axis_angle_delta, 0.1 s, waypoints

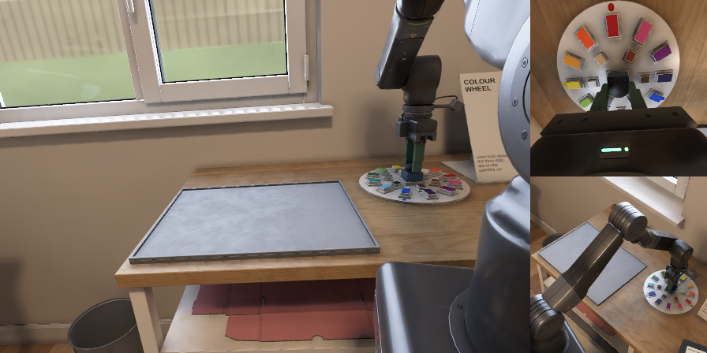R 683 7 57, 0 0 -100, -97 -24 0, 35. Base. Camera -145 159 312, 91 27 -32, 26 -96 -7

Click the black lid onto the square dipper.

position: 0.0 0.1 -0.3; rotation: -0.08 0.99 -0.08 0.1; gripper: 2.4
base: 0.0 0.0 0.0
